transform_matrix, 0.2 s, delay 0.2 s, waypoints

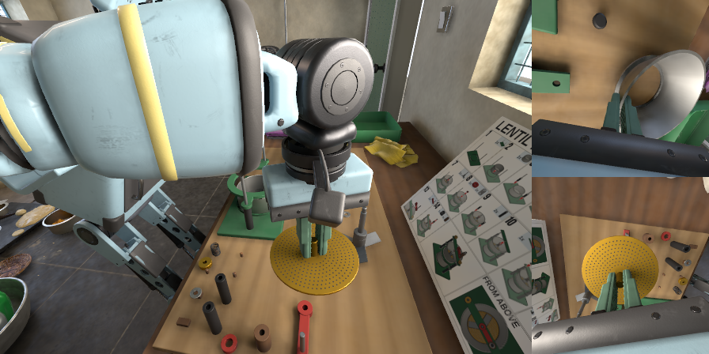R 552 -326 1014, 0 0 -100, -94 -34 0, 11. L 537 230 879, 0 39 -92, 0 92 39, 5. Base. Camera 555 -554 1265, -21 83 -52, 98 20 -9
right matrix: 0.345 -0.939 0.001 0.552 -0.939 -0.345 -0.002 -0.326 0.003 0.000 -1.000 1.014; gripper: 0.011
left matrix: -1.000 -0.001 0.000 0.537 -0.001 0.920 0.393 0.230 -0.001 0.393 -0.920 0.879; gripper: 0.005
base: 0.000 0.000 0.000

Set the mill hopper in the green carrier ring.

right gripper: 0.000
left matrix: -1.000 0.001 0.000 0.539 0.000 0.925 0.381 0.220 0.001 0.381 -0.925 0.900; gripper: 0.000
